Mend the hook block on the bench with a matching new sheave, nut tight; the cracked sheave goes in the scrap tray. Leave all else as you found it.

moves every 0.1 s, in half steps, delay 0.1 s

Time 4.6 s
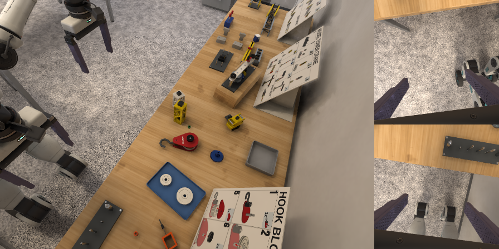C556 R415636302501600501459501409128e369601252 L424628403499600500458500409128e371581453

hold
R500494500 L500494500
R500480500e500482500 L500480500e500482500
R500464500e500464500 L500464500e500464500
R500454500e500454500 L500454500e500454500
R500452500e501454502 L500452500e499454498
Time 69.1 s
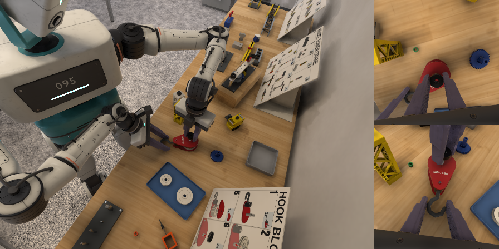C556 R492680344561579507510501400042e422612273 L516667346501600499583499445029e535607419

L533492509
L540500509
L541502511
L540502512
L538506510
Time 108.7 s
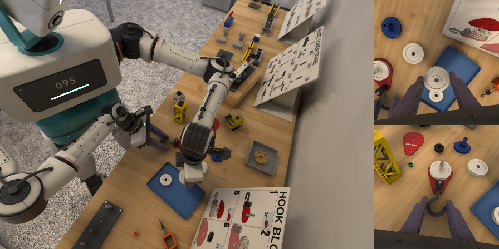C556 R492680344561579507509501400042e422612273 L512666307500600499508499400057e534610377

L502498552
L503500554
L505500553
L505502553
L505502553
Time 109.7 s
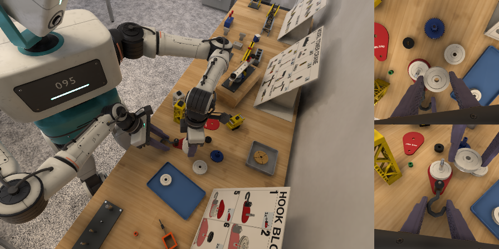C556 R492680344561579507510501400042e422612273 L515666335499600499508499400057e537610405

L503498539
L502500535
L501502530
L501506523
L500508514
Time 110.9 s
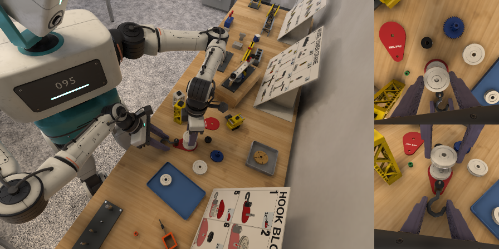C556 R492680344561579507509501400042e422612273 L515668346499600500508500400057e535608419

L501506502
L503508501
L502508499
L500508500
L499508498
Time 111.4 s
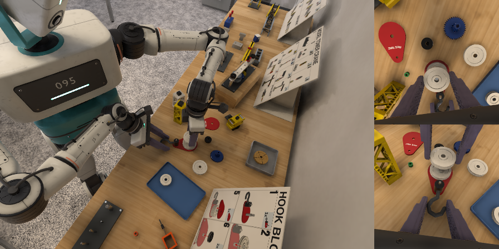C556 R492680344561579507509501400042e422612273 L516670346499600500508500400057e534609419

L499508498
L500510500
L501510502
L500508500
L500508500
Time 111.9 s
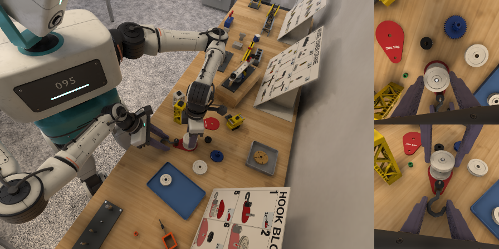C556 R492680344561579507509501400042e422612273 L516672346499600500508500400057e534609419

L500508500
L500508500
L500506500
L500504500
hold
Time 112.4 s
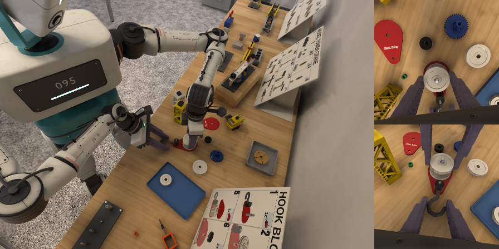C556 R492680344561579507509501400042e422612273 L516675346499600500508500400057e534610419

hold
hold
L501502502
hold
L498504501
L498508501
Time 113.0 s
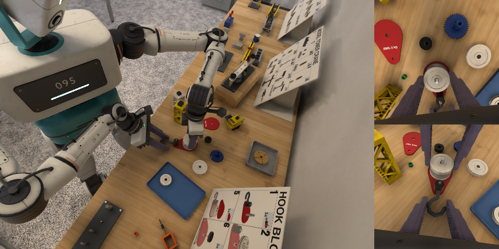C556 R492680344561579507510501400042e422612273 L516675346499600500508500400057e534610420

L498510501
L500508500
L500508500
L498508501
L499508503
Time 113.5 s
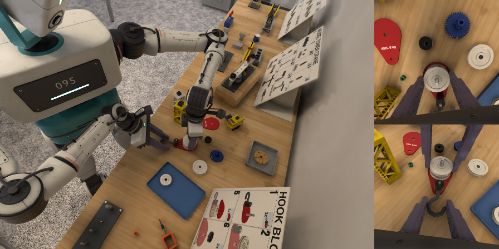C556 R492680344561579507510501400042e422612273 L516677346499600500508500400057e534611419

L501508502
hold
L500504500
hold
hold
L500500500500500500514
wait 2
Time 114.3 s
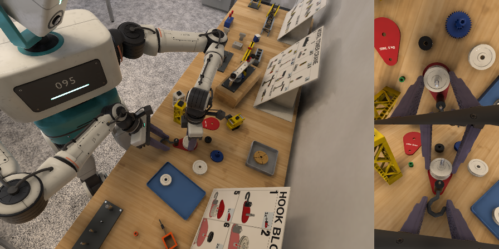C556 R492680345561579507510501400042e422612273 L516679347499600500508500400057e534611420

hold
hold
hold
hold
L502496499e502492499
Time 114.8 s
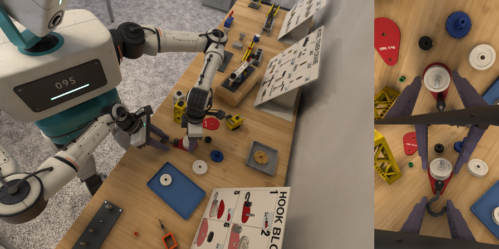C556 R492680344561579507510501400042e422612273 L516679347499600500508500400071e534611420

L500490500
L500484500
L500480500
L500474500
L502470499
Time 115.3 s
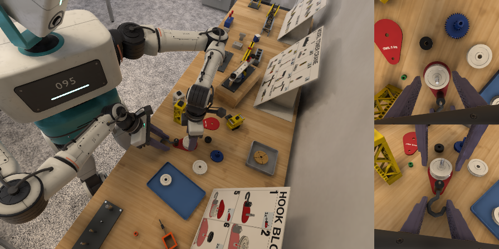C556 R492680344561579507510501400042e422612273 L516675347499600500508500400071e534609420

L502466496
L505466489
L512476475
L515490461
L517498454
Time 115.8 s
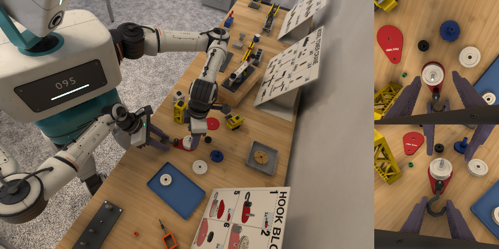C556 R492680344561579507510501400042e422612273 L518667343499600500508500400071e535608417

L517500454
L517500454
L518500456
L518502456
L516506455
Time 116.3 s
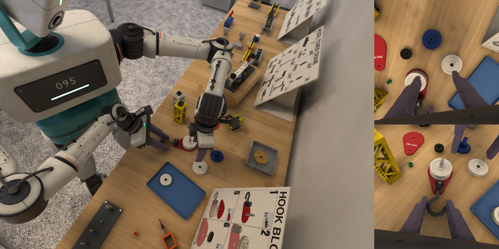C556 R492680344561579507510501400042e422612273 L522667330499600500508500400071e537610404

L515514458
L516522463e499502467
L509532474
L504536485
L502538496
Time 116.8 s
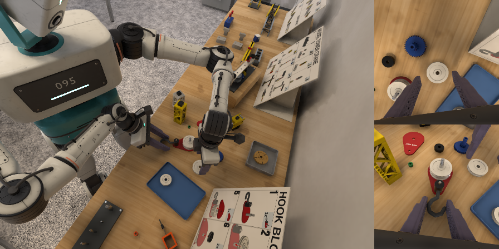C556 R492680344561579507510501400042e422612273 L526673321499600500508500400071e537612395

L502534499
L500528500
L498524501
L500518500
L502512499
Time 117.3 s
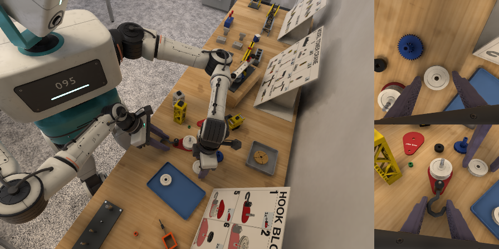C556 R492680344561579507510501400042e422612273 L526681320499600500507500400071e536615395

hold
L500502500
hold
hold
L500500500500500500495
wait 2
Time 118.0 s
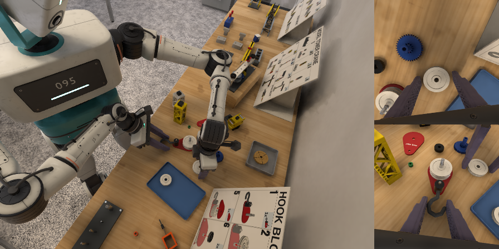C556 R492680344561579507510501400042e422612273 L526682320499600500508500400071e536616395

L500500500500500500495
hold
L500498500500500500495
hold
L500500500500500500495
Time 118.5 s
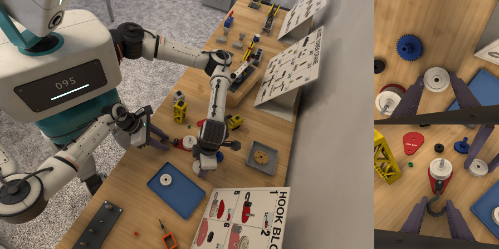C556 R492680344561579507510501400042e422612273 L526682320499600500507500400057e536616395

hold
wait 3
L500496500
L500492500
L500486500
L498484501
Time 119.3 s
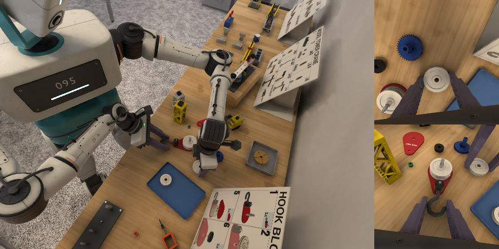C556 R492680344561579507510501400042e422612273 L526681320499600500507500400057e536615395

L500480500
L500476500
L499472498
L498468501
L496464505
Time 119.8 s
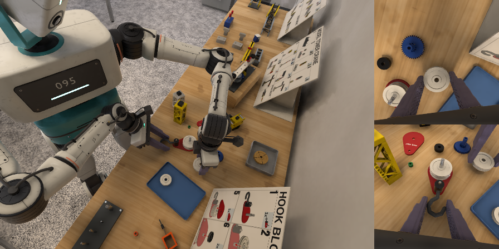C556 R492680344561579507510501400042e422612273 L526675320499600500508500400057e537613395

L495462511
L491468523
L489478534
L487488541
L485496542
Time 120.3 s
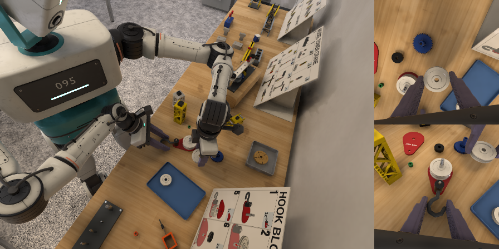C556 R492680344561579507510501400042e422612273 L524666326500600499508499400057e537610399

L482498541
L482500541e497490538
L484500540
L485498539
L486498536
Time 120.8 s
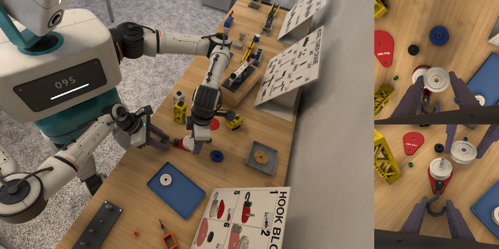C556 R492680344561579507510501400042e422612273 L519666338500600499507499400057e536608409

L488500532
L489500527
L491502523
L492506517
L493510512
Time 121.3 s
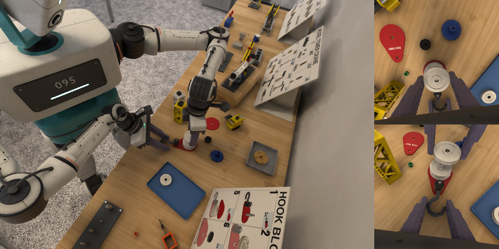C556 R492680344561579507510501400042e422612273 L516666345499600500507500400057e535607417

L497512507
L501510502
hold
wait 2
L499500498
L499502498
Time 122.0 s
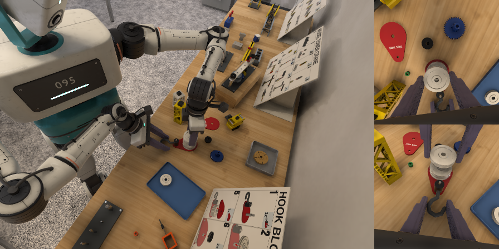C556 R492680344561579507510501400042e422612273 L516668346499600500507500400057e534608419

L500506500
L500508500
L500508500
L500508500
L500508500
